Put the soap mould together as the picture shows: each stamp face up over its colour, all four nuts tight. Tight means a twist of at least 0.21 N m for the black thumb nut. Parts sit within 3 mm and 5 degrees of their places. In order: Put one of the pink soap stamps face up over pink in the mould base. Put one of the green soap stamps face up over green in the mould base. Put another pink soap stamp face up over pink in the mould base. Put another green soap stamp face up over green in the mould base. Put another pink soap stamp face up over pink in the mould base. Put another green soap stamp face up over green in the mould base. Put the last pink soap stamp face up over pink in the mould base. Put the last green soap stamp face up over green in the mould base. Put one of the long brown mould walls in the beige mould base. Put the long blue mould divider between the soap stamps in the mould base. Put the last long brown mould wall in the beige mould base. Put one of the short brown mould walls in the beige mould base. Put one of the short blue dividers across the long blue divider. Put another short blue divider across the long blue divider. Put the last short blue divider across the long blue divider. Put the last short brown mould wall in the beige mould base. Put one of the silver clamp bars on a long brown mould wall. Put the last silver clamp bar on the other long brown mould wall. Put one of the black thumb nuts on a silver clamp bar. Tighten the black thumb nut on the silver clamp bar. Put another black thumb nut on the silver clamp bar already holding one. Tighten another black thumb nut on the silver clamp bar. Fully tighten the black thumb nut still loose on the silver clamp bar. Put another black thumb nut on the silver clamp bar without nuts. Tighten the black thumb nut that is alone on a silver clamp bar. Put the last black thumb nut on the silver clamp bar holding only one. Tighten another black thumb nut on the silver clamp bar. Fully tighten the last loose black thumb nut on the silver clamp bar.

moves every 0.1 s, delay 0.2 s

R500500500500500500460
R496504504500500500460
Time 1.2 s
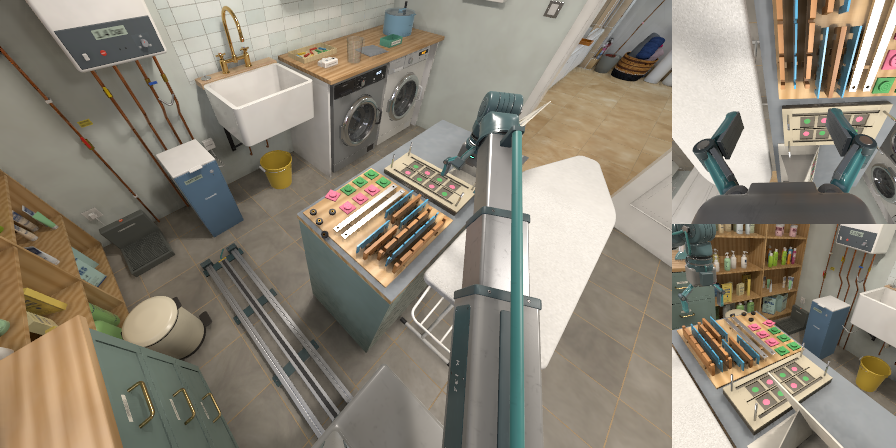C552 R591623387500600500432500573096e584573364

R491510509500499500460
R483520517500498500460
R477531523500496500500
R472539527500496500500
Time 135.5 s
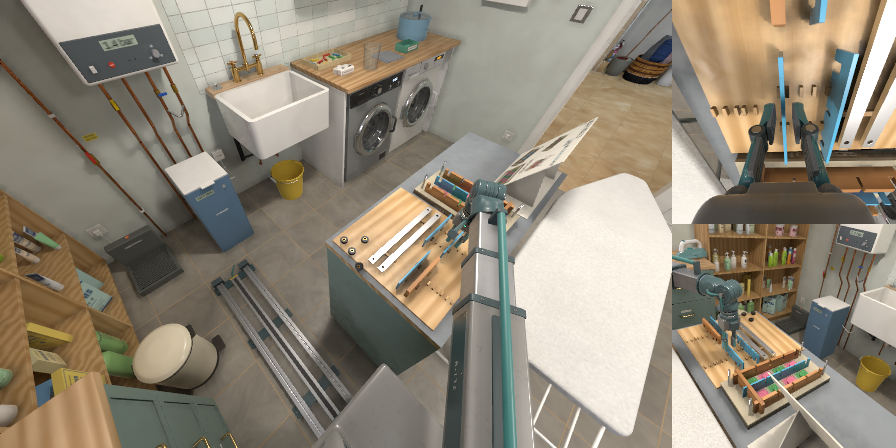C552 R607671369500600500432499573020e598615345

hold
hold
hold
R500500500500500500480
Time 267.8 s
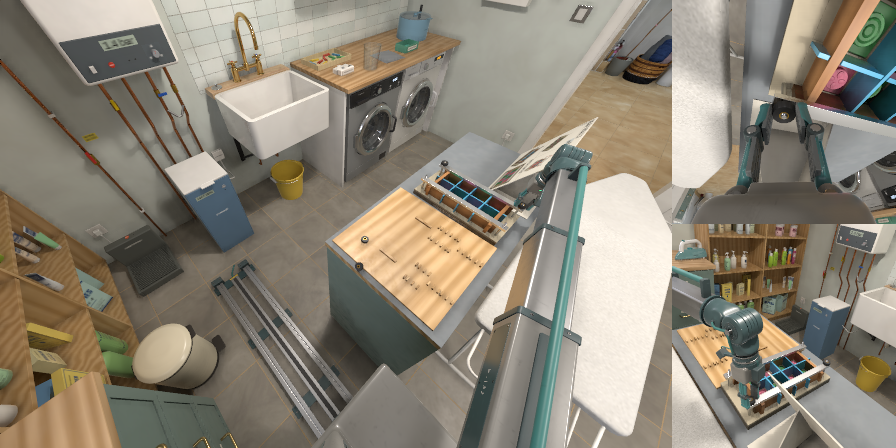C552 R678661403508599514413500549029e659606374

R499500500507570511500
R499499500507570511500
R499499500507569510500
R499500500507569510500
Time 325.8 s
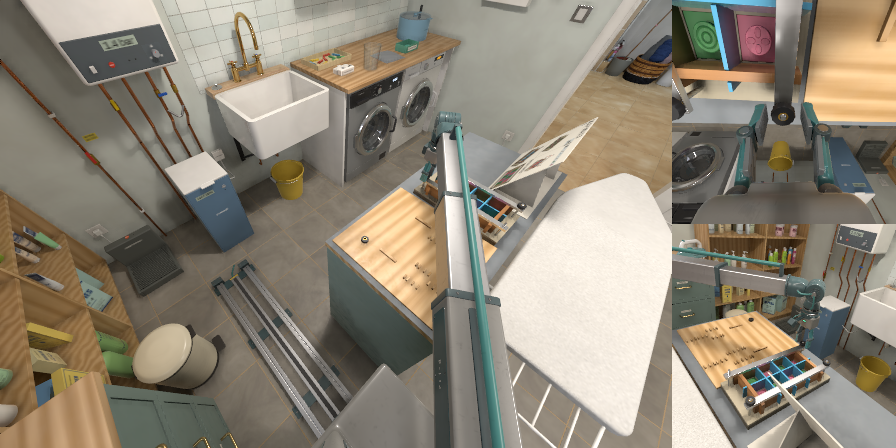C552 R598661444500600500438500421041e593606419

R500500500500434500500
R500499500500434500500
R500500500500435500500
R500500500500435500500
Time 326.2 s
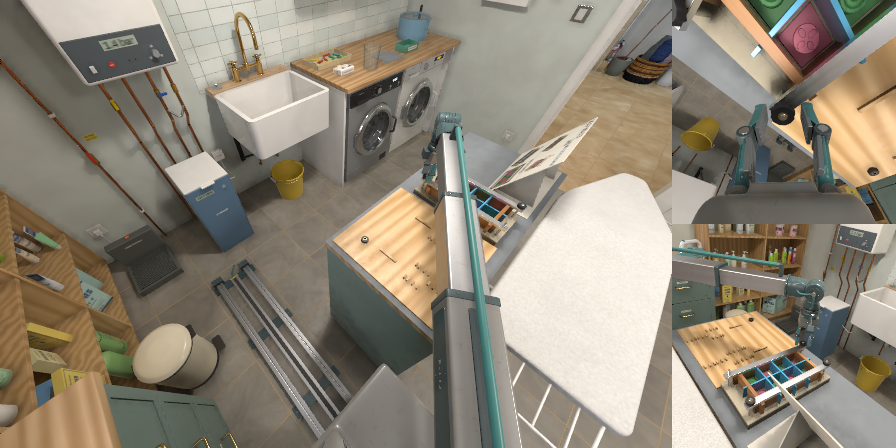C552 R598661444500600500512500401041e593606419

R500500500500434500500
R500500500500438500500
R500500500500456500500
R500500500500477500500
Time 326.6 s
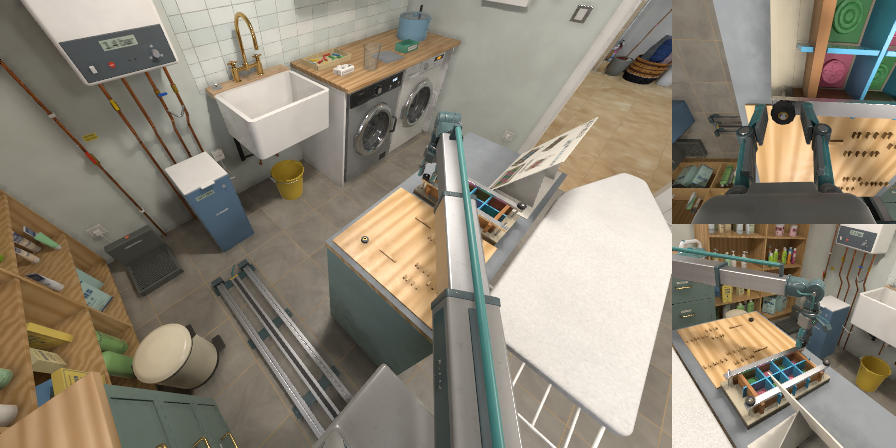C552 R598661444500600500578500438041e593606419

hold
hold
hold
R500500500500505500460
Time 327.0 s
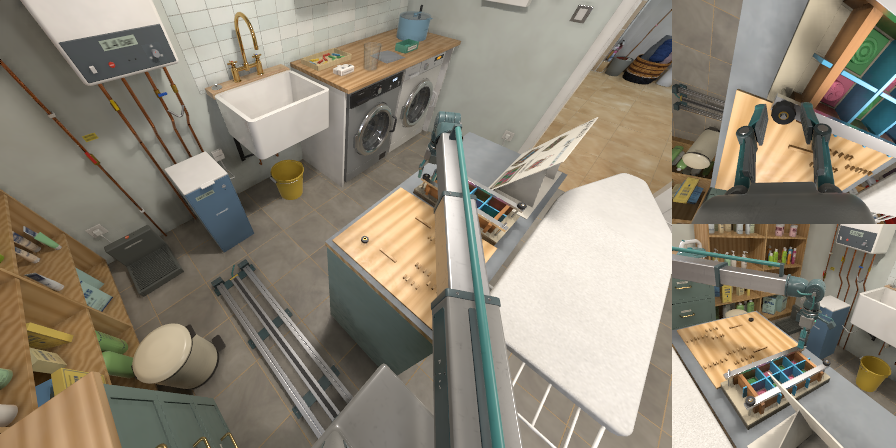C552 R598661444500600500593500463041e592606419

R500500500500513500500
R500500500500531500500
R500500500500548500500
R501500500500560500500
R501500500500564500500
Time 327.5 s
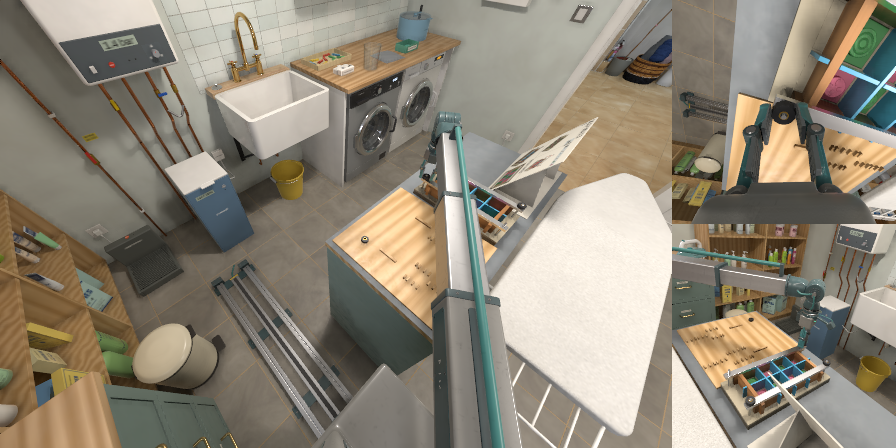C552 R598661444500600500589500455030e592606419

R501500500500565500500
R501500500500566500500
R501500499500566500500
R501500499500566500500
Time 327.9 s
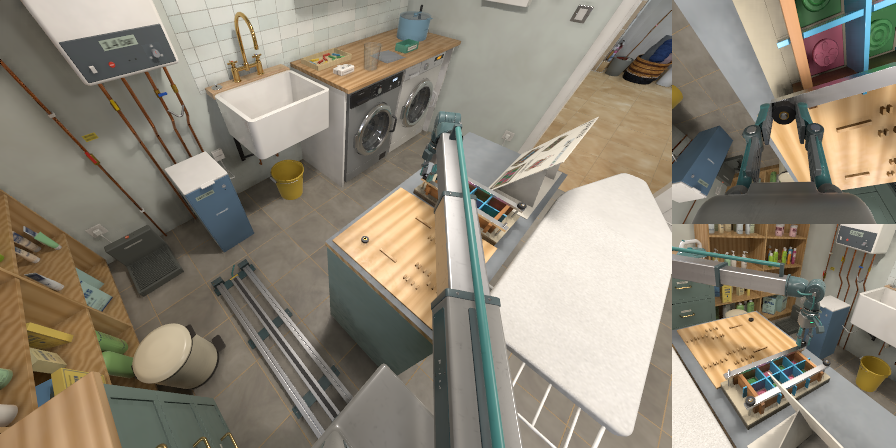C552 R598661444500600500532500405028e593606419

R501500499500566500500
R501500499499566500500
R501500499499566500500
R501500498499566500500
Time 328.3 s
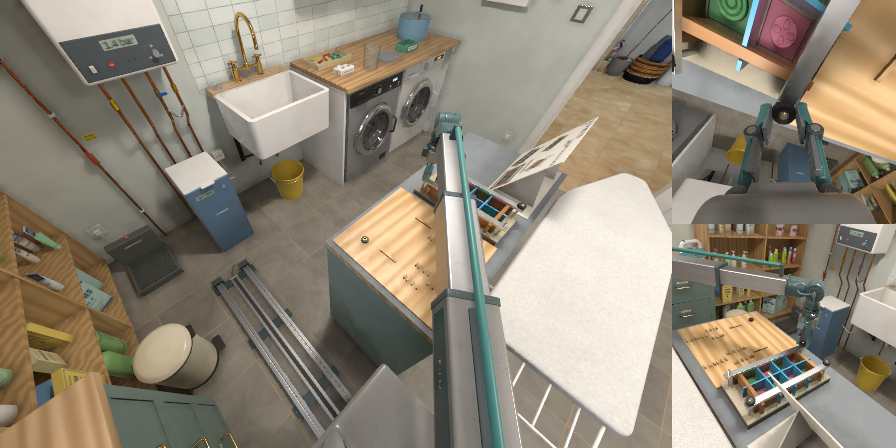C552 R598661444500600500465500406028e593606419

R501500498499566500500
R501500498499566500500
R500500498499566501500
R500500498499566501500
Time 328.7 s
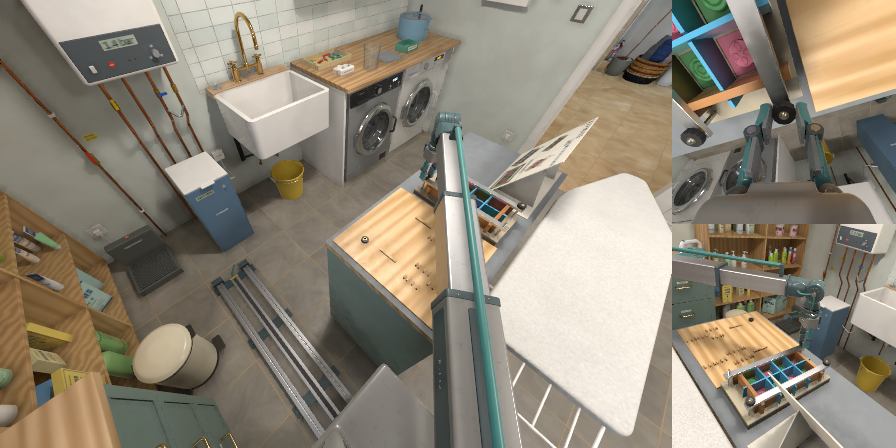C552 R598661444500600501405500468028e592606419

R500500498499565501500
R500500498499565501500
R500500498500566501500
R500500498500566500500
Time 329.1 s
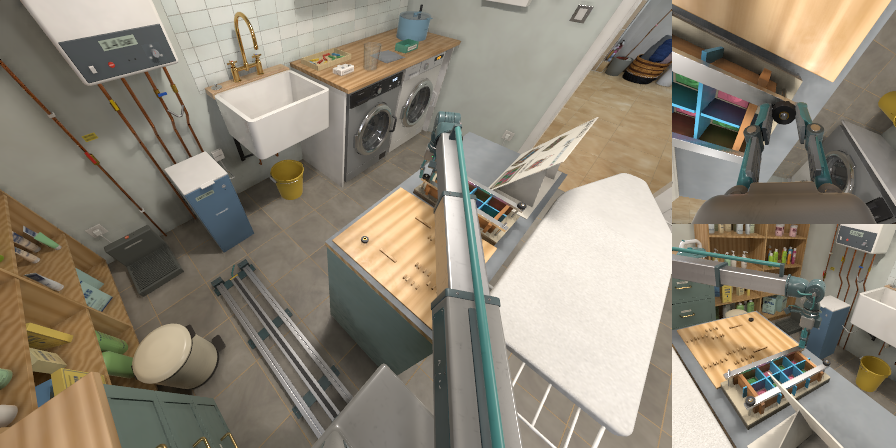C552 R598661444500600500410500544028e592606419

R499500498500566500500
R499500498500566500500
R499500499500566500500
R499500499500566500500
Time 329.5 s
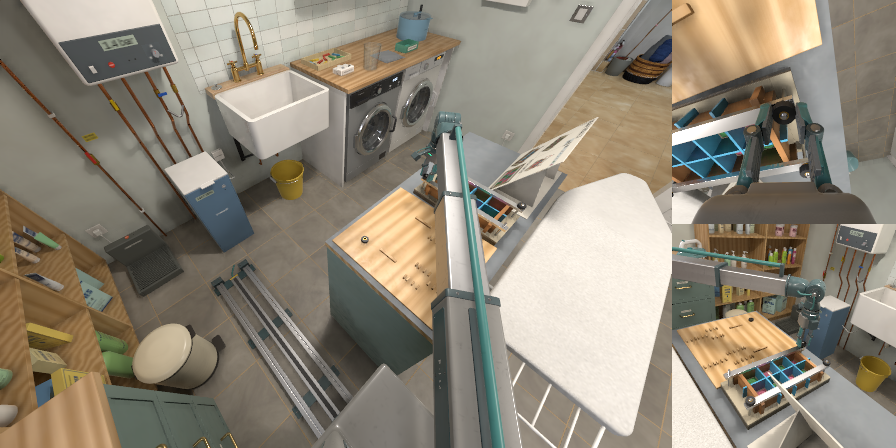C552 R598661444500600500467500594028e593606419

R499500499500565500500
R499500499500565500500
R499500499500566500500
R499500500500566500500
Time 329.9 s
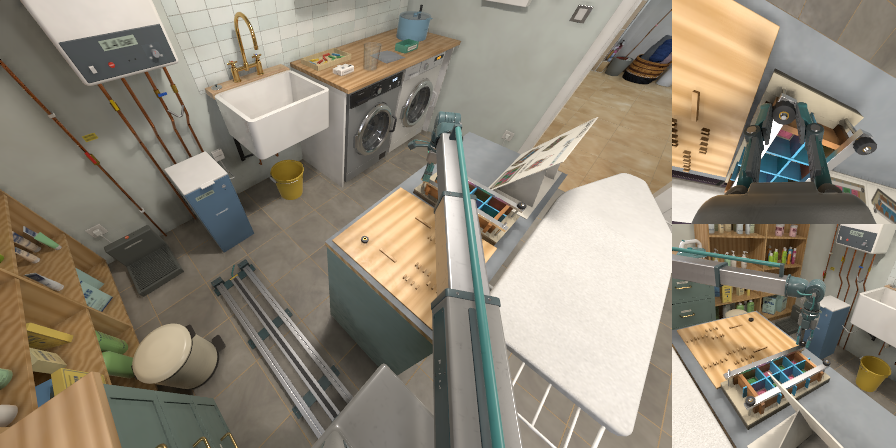C552 R598661444500600500543500590028e593606420

R499500500500566500500
R500500500500562500500
R500500500500544500500
R500500500500523500500
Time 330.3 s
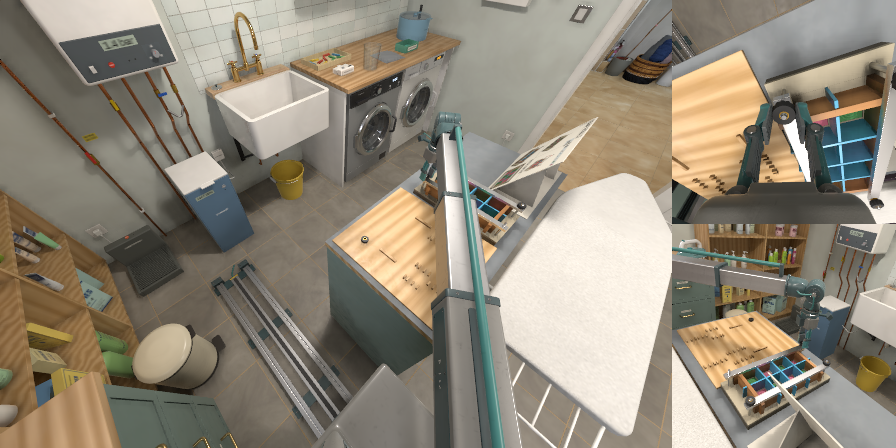C552 R598661444500600500591500543028e593606419

hold
hold
hold
R500500500500500500514
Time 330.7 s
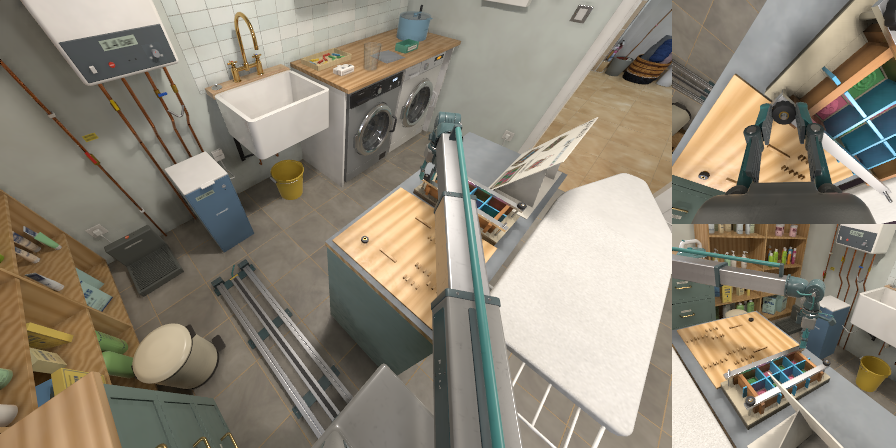C552 R598661444500600500600500495028e593606419

R500500500500500500513
hold
hold
hold
hold
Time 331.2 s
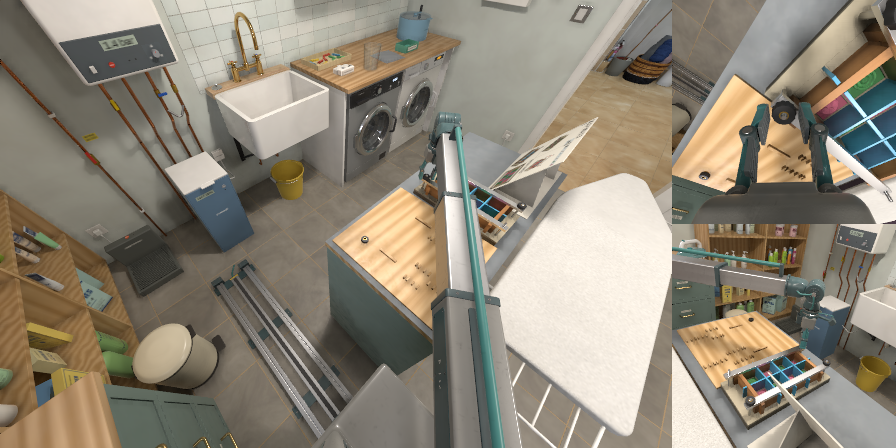C552 R598661444500600500600500495041e593606419

R500498500
R500488500
R497477498500497500500
R485471486500485500500
R471473471500471500500
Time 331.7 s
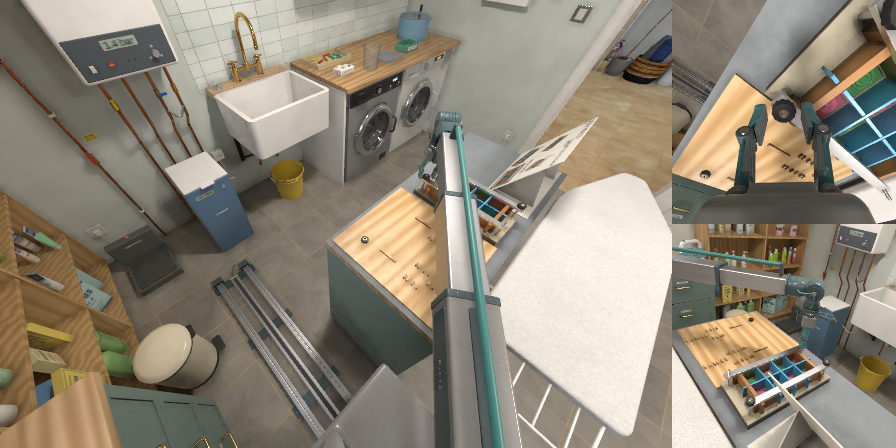C552 R598659444500600500600500495042e593605419

R458482458500458500500
R451491451500451500500
R449499450500448500500
R448502449500447500500
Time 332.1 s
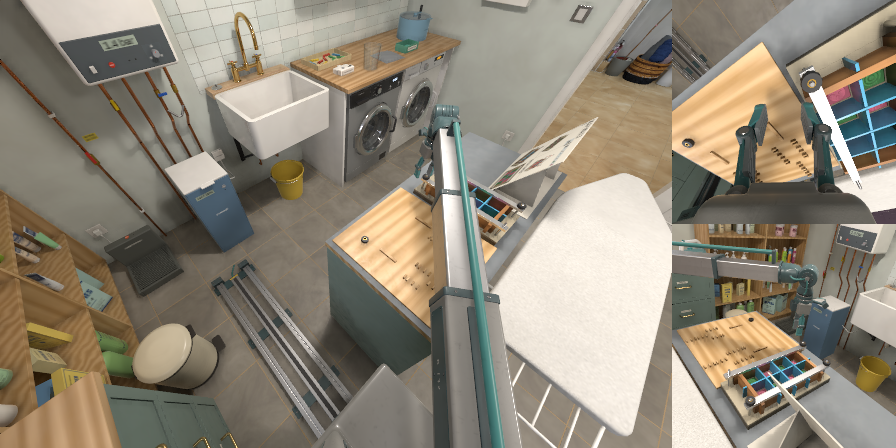C552 R588651434500600500595500530041e585597412

R449504449500447500500
R449507449500447501500
R449510450500448501500
R449512450499448500500
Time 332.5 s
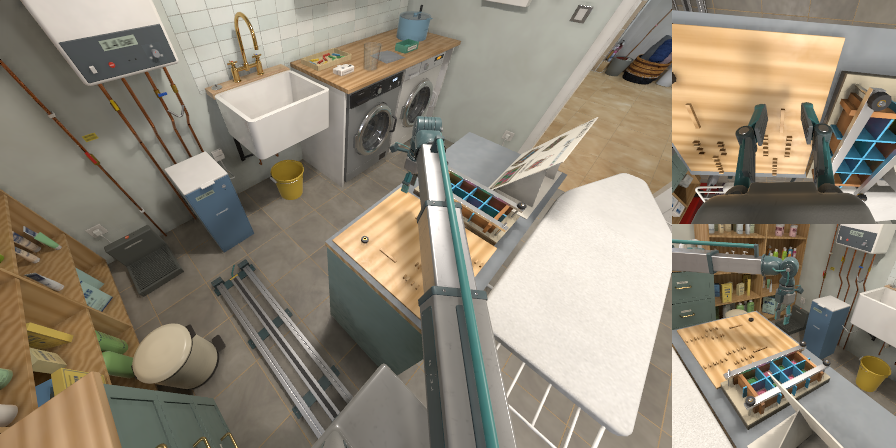C552 R572651419500600500566500575041e569597394

R449514451500448500500
R450516451500448500500
R451520452500449501500
R452523453499451500500
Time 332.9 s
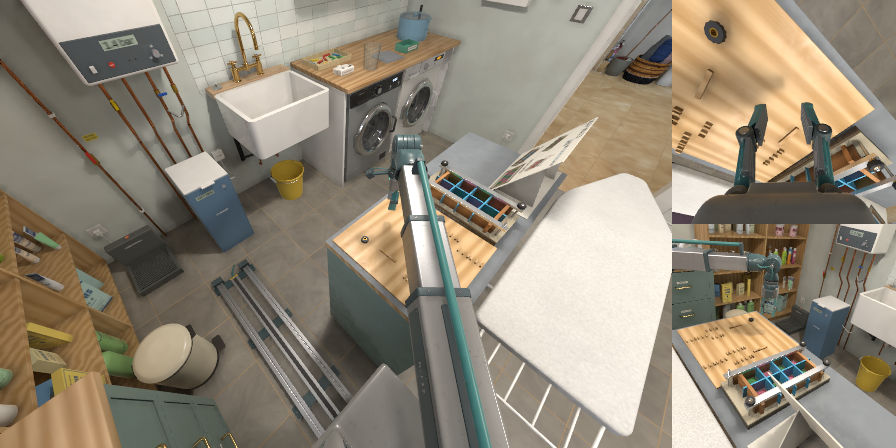C552 R552656399500600500501500600041e553601376

R458526458499457500500
R465527465500464500500
R475527475500475501500
R484525484500484501500
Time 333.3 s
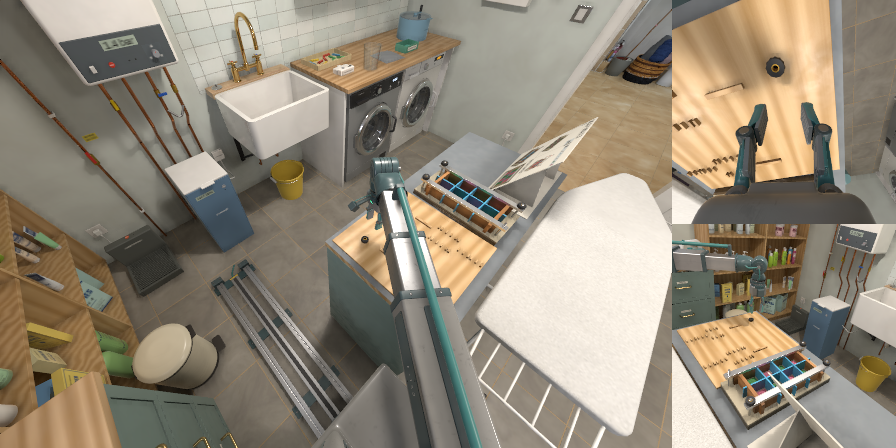C552 R536664384500600500448500585041e539607360

R493517493
R497509498500497500500
R499502500
hold
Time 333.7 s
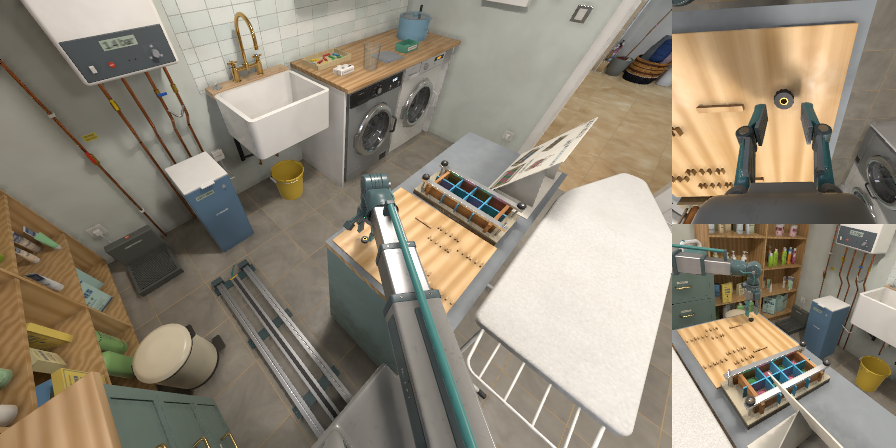C552 R531672378500600500432500574042e534615353

hold
R501508500
R501516500499500500500
R501520500
R500518500
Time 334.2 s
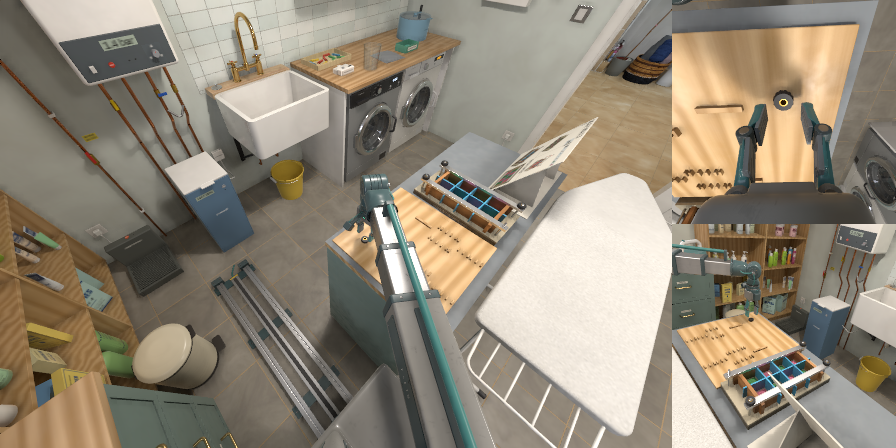C552 R531672378500600500432500573041e534616353

R500513500
R500509500
hold
hold
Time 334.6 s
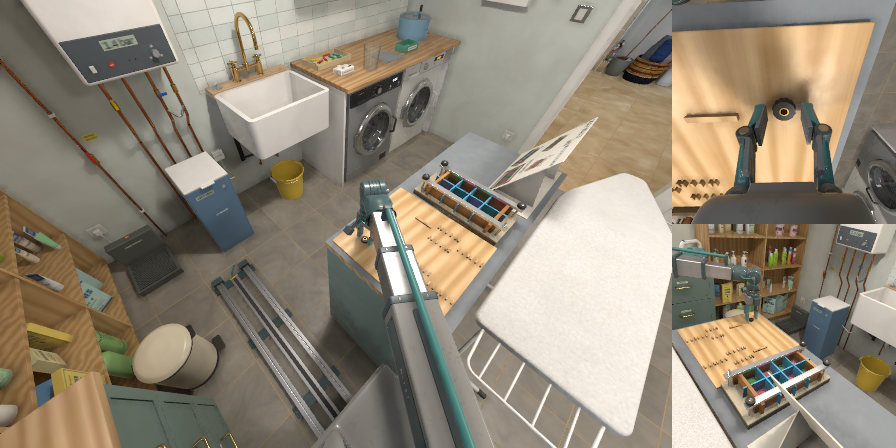C552 R531679378500600499432500573042e534621354

hold
hold
R500500500500500500460
R500500500500500500460
R500500500500500500460
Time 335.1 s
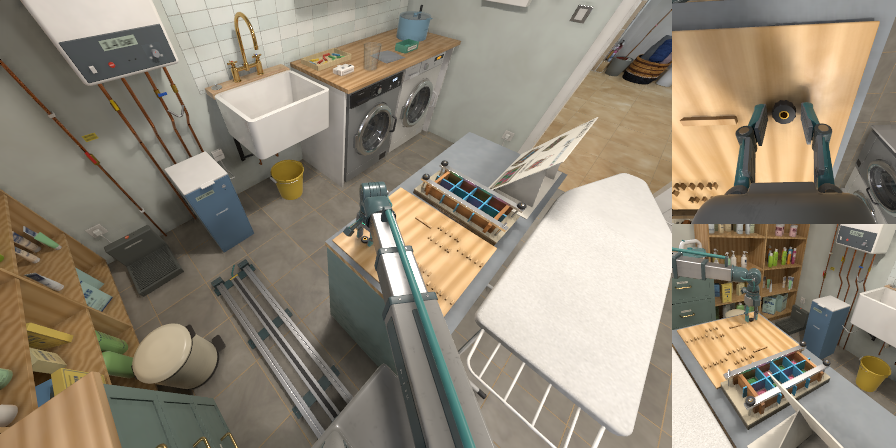C552 R531680378500600499432500573042e534622354

hold
hold
hold
hold
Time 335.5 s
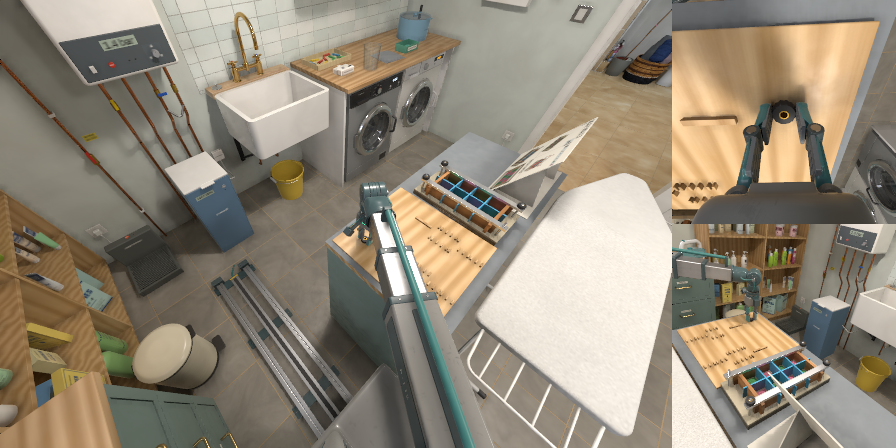C552 R531680378500600500432500573029e534622354

R500498500
R500495500
R500491500
R500485500
R500477500
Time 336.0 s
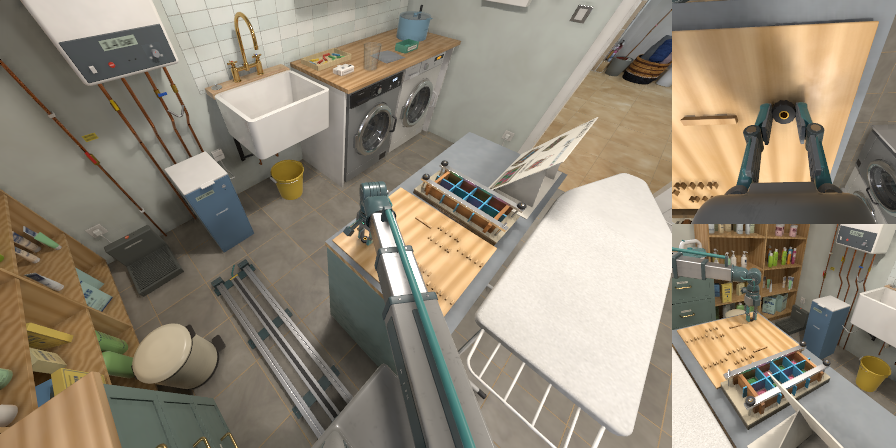C552 R531680378500600499432500573029e534622354

R500477500
R500484500
hold
hold
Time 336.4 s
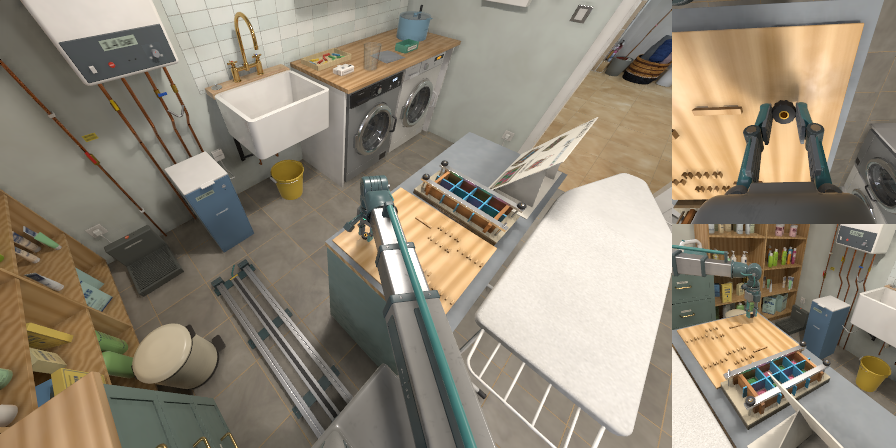C552 R531673378500600500432500573029e534616354

hold
R510495500500493500500
R521490500500484500500
R538485501500471500500
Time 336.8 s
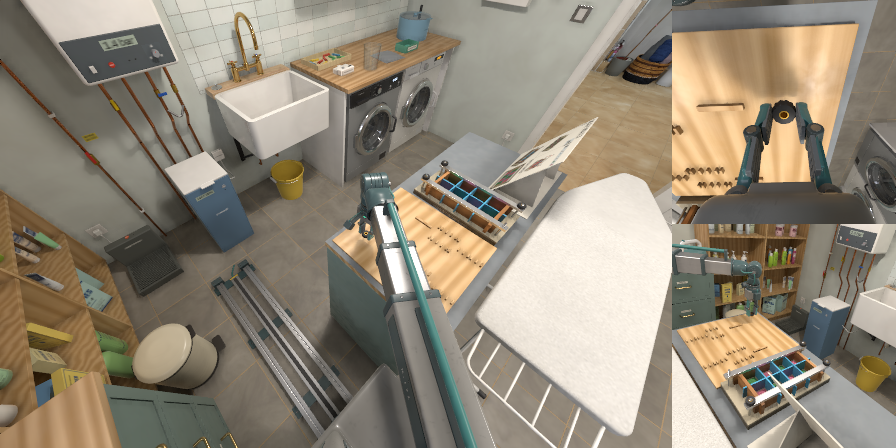C552 R531671378500600499432500573029e534615354

R551484501500462500500
R561483502500454500500
R566484502500451500500
R567484502501449500500
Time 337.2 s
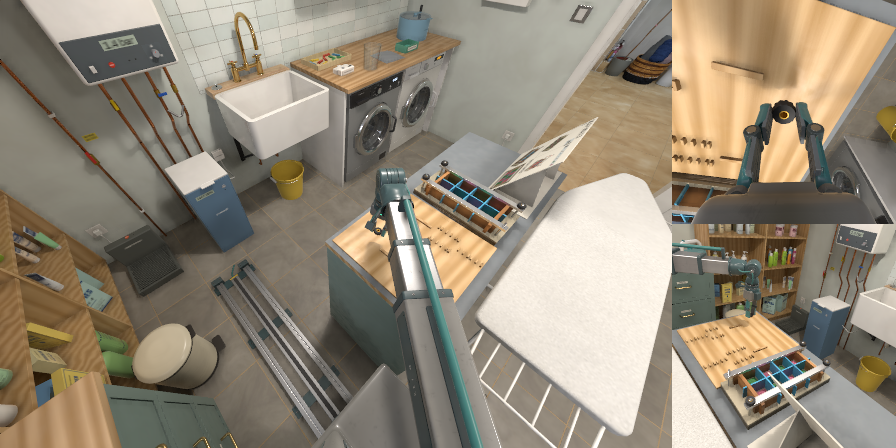C552 R544666379500600500411500546029e543611354

R567486502501448499500
R567486502501448499500
R568486502500448499500
R568487501500448499500
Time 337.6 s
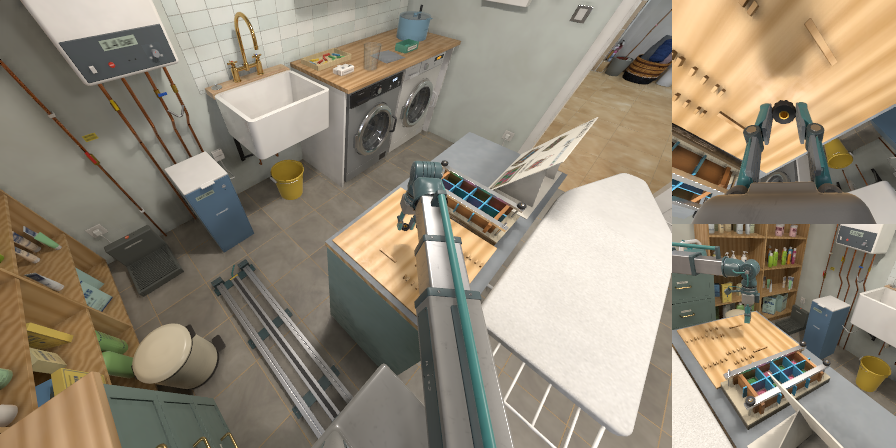C552 R567661379499600500401499487029e562607354

R568488501500447499500
R568488501500447499500
R568488502500447499500
R569489502500448500500
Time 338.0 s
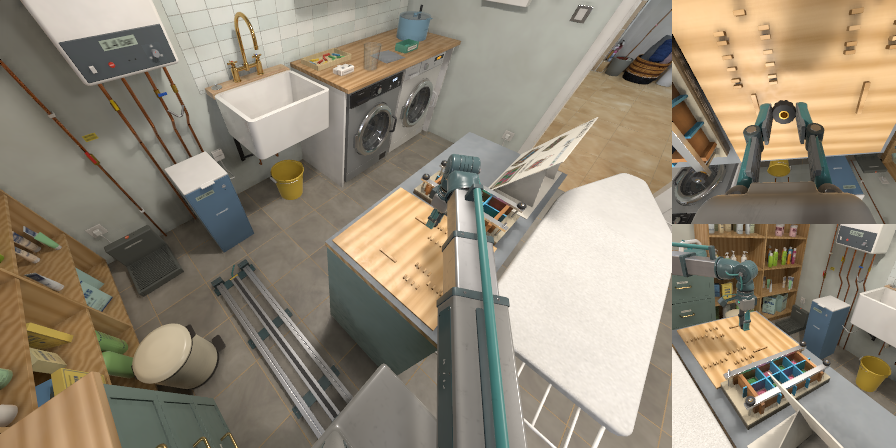C552 R591656380500600500427500432029e582603355

R569490502500448500500
R569491502500447500500
R568491502500447499500
R568493502500447499500
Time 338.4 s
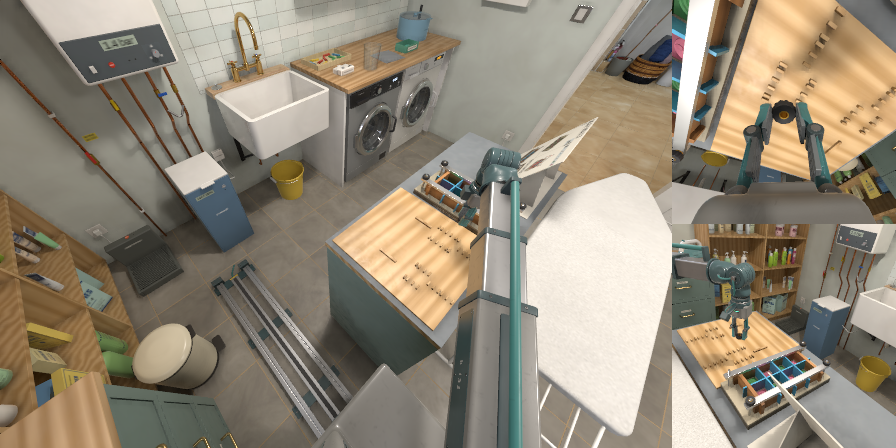C552 R611653380499600500473500404029e603599357

R567494502501449499500
R562497501501453499500
R554500501501458499500
R541505501500467499500
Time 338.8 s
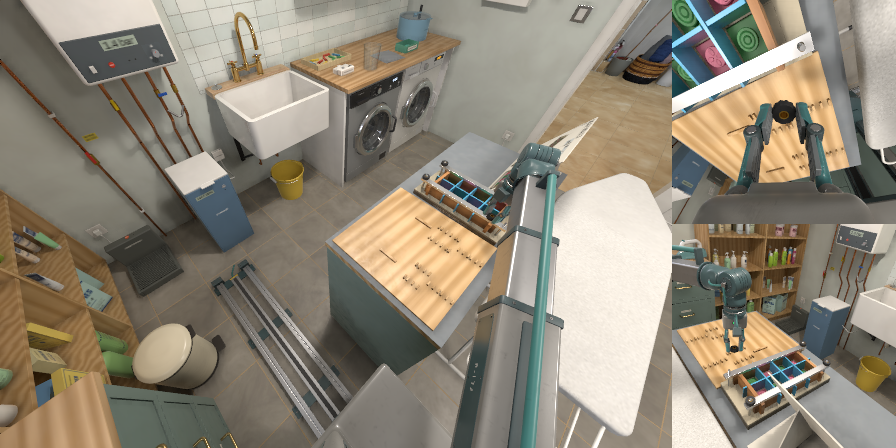C552 R638650381499600500541500409029e624597359

R529508501500477500500
R516507500500487500500
hold
R501501500
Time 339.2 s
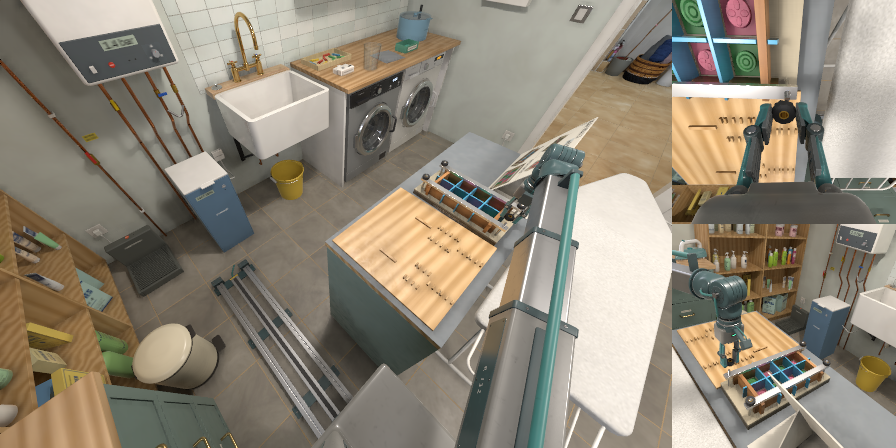C552 R652652381500600500572501430029e638597360

R500500500
hold
R500500500
R499504500
R499509499
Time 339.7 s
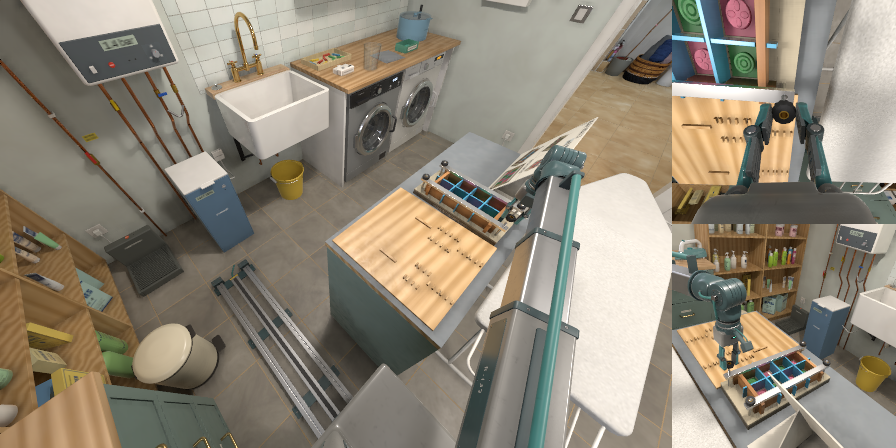C552 R653652381500600501574501432029e639598360

R499509499
hold
hold
hold
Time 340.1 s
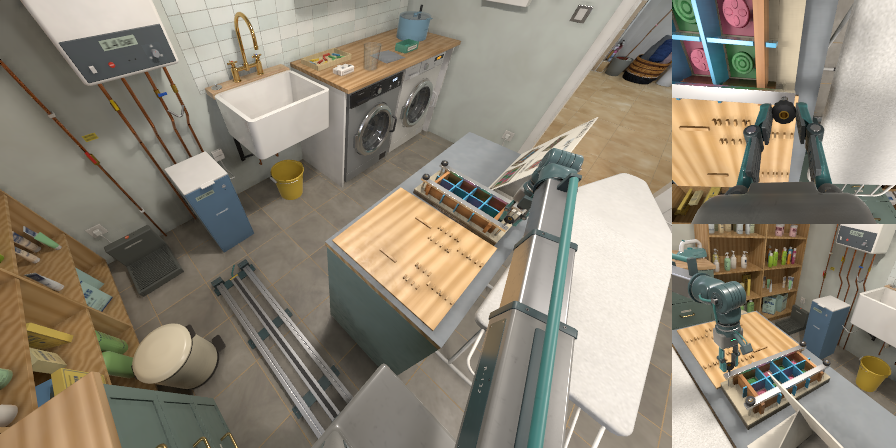C552 R652655381500600501574501432029e639600359

R500502500499500499500
R500504500
R500505500
R500506500
R500506500
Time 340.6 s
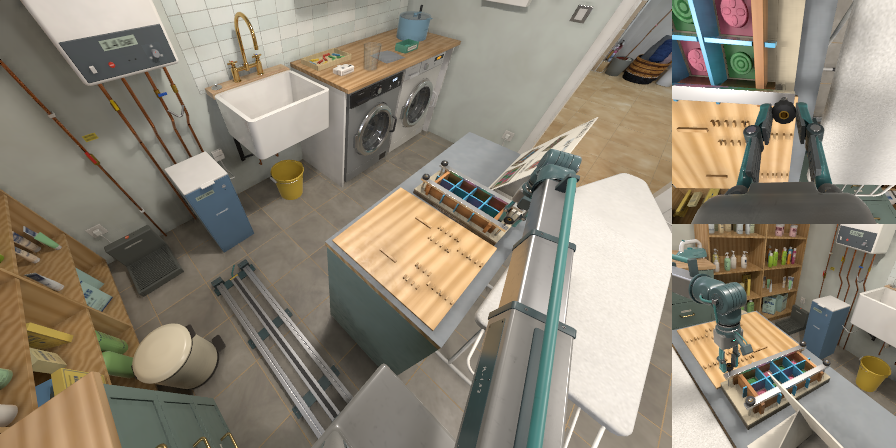C552 R652655381500600500574500432029e639601360

R500506500
hold
hold
hold
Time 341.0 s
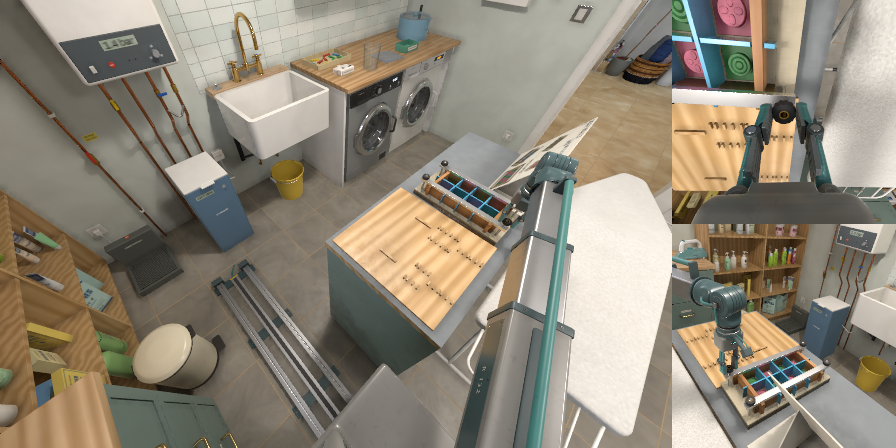C552 R652658381501600500574499432029e639603360

R500503500
R500505500
R500507500
R500506500500504500500
R500504500500524500500
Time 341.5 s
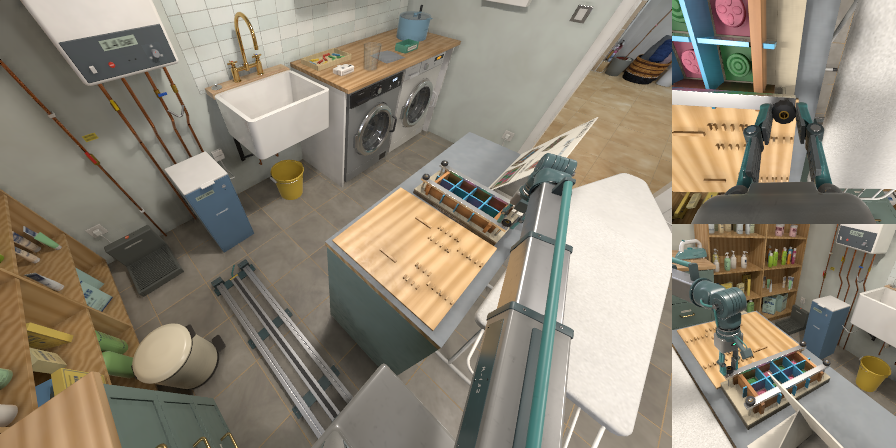C552 R652659381501600500574499432029e639604360

R500502500500546501500
R500502500500563501500
R500502500500570500500
R500502500500572500500
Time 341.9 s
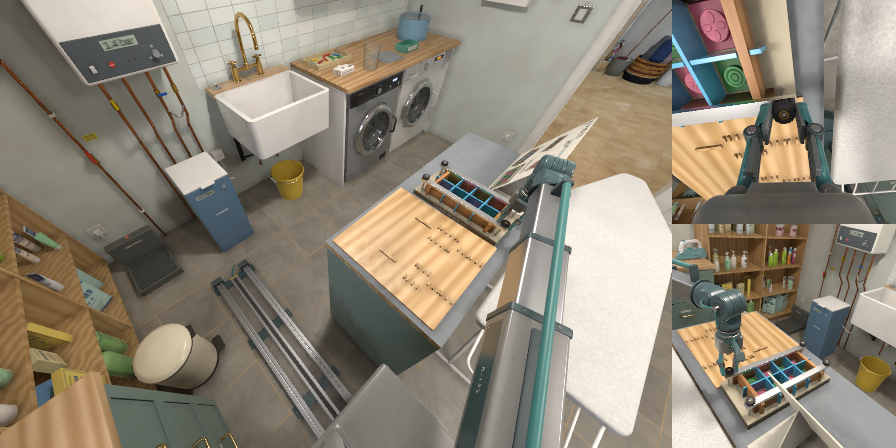C552 R652660381500600500549500413029e639605360

R500502500500572500500
R500502499500572500500
R500502499500572500500
R500502499500572500500
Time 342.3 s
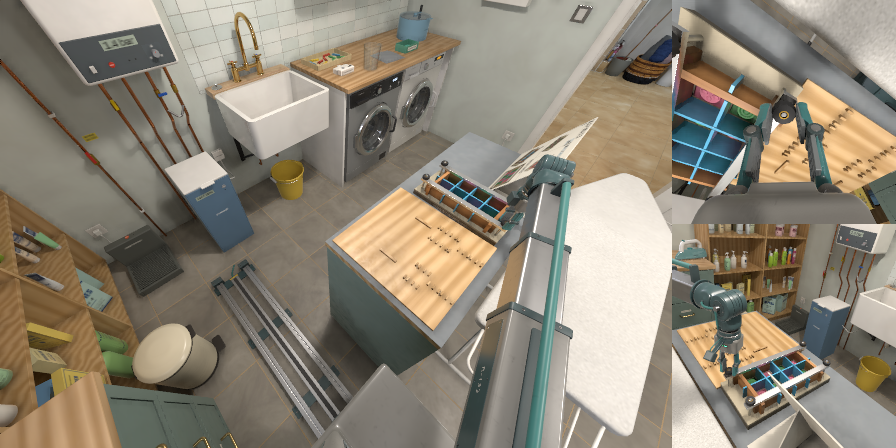C552 R652660381500600500478500403029e639605360

R500502499500572500500
R500502499500572500500
R500502499500572500500
R500502498500572500500
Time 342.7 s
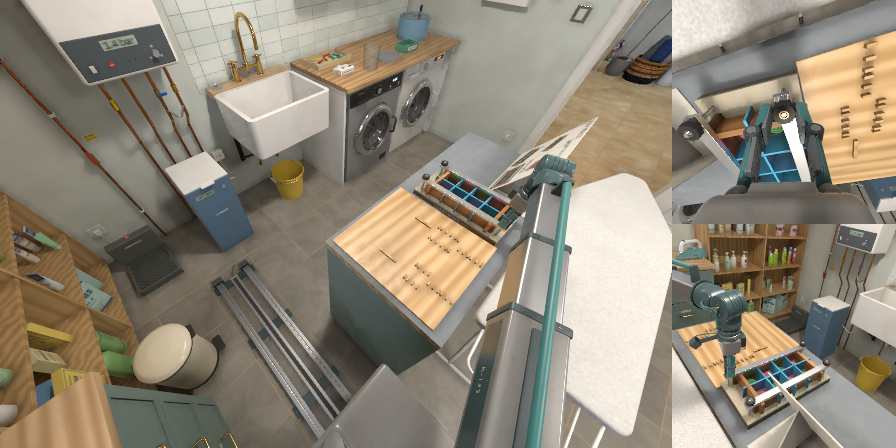C552 R652660381500600500408500462029e639605360

R499502498500572500500
R499502498500572500500
R499502499499572500500
R499502499499572500500
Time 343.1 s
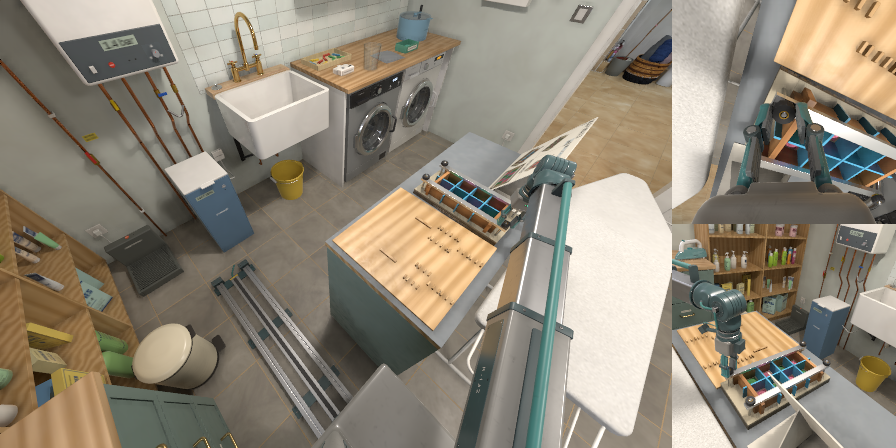C552 R653660381500600500410500544029e639605360

R499502499499572500500
R499502499499572500500
R499502499499572501500
R499502499499572501500
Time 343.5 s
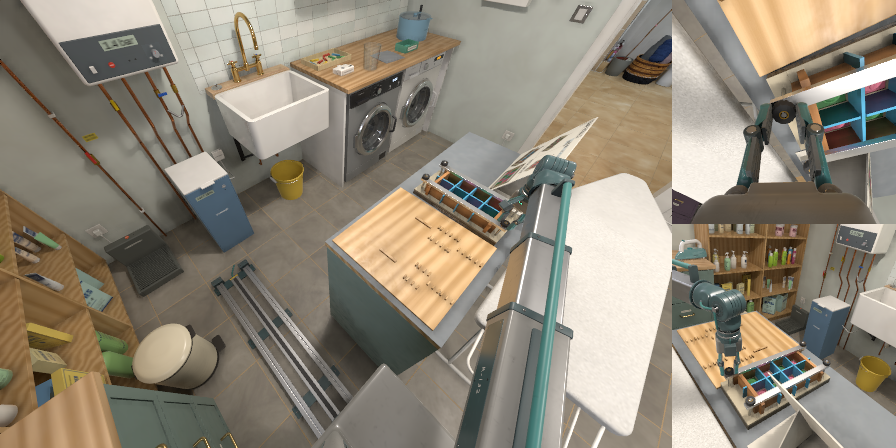C552 R653660381500600500474500596029e639605360

R499502499499572501500
R499502500499572501500
R499502500499572501500
R499502500500572501500
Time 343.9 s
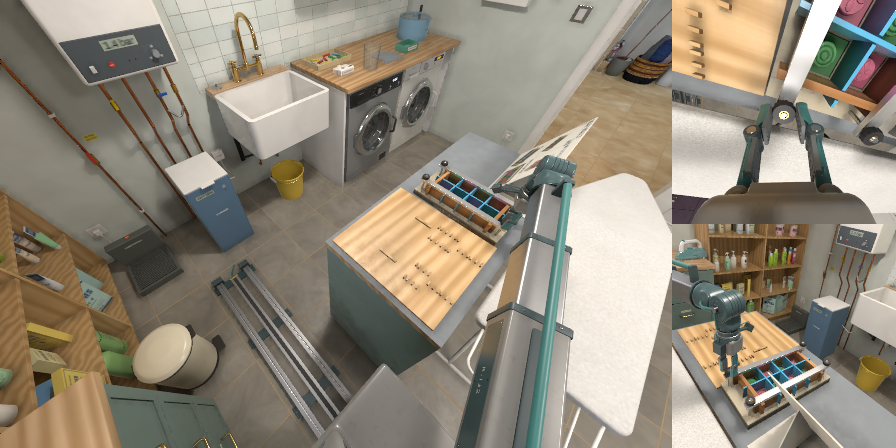C552 R653660381500600500555500584029e639605360

R499502500500572501500
R499502500500572501500
R499502500499569501500
R499502500500549501500
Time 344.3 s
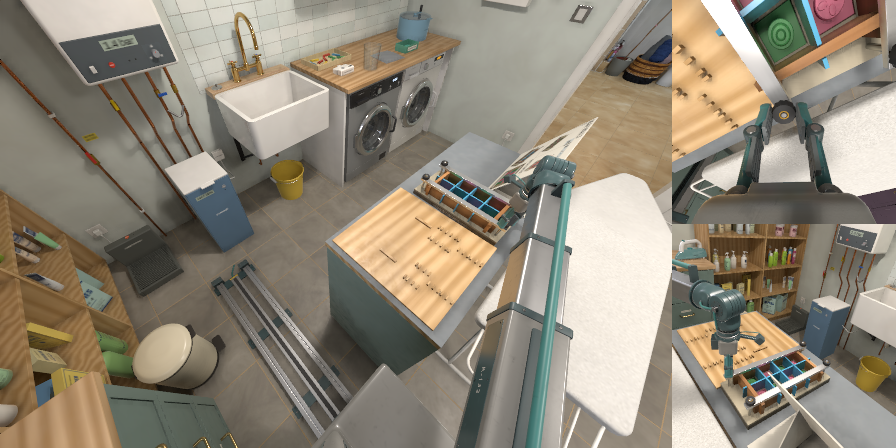C552 R652660381500600500599500514029e639605359

R500502500500526501500
hold
hold
hold
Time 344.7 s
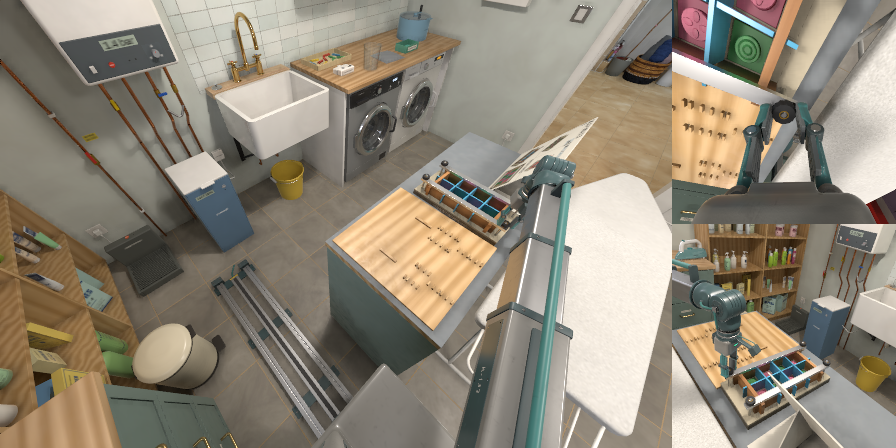C552 R652660381500600500592500462029e639605360

R500502500500495501515
R500502500500488501512
R500502500500470501500
R500500500500453500500
